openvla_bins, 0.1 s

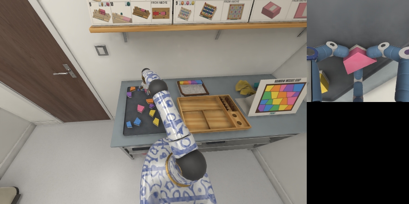R -68 -105 1000, -6 46 89, -29 -86 42, 36, tips 0 -26 133, 22 13 132, -23 14 132. Base. Camera 744, 0 -61 -79

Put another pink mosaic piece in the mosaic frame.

130 133 124 128 128 128 39 128 128 128 128 128 128 127 128 128 128 128 128
